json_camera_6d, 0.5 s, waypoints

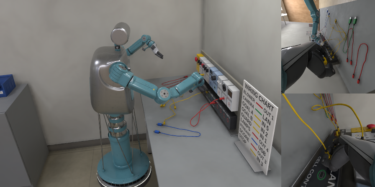R 473 -5 1862, 63 67 39, -10 -42 90, 1, tips 22 35 106, 20 58 108, 7 45 63. L 189 -304 2167, 74 58 35, -9 -43 90, 12, tips 17 -28 106, 17 -66 108, 6 -44 74. Base. Camera 921, -9 -89 -44
{"right": {"position": [0.473, -0.005, 1.862], "rotation": [-0.769, 0.607, 0.201, -0.100, -0.425, 0.900], "gripper": 0.001, "thumb": [0.022, 0.035, 0.106], "index": [0.020, 0.058, 0.108], "middle": [0.007, 0.045, 0.063]}, "left": {"position": [0.189, -0.304, 2.167], "rotation": [-0.671, 0.694, 0.261, -0.093, -0.428, 0.899], "gripper": 0.012, "thumb": [0.017, -0.028, 0.106], "index": [0.017, -0.066, 0.108], "middle": [0.006, -0.044, 0.074]}, "base": [0.000, 0.000, 0.000]}

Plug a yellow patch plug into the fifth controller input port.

{"right": {"position": [0.446, -0.018, 1.853], "rotation": [-0.683, 0.686, 0.251, -0.100, -0.429, 0.898], "gripper": 0.009, "thumb": [0.021, 0.029, 0.107], "index": [0.019, 0.064, 0.108], "middle": [0.007, 0.045, 0.065]}, "left": {"position": [0.190, -0.304, 2.167], "rotation": [-0.672, 0.693, 0.261, -0.093, -0.428, 0.899], "gripper": 0.012, "thumb": [0.017, -0.028, 0.106], "index": [0.017, -0.066, 0.107], "middle": [0.006, -0.044, 0.074]}, "base": [0.000, 0.000, 0.000]}
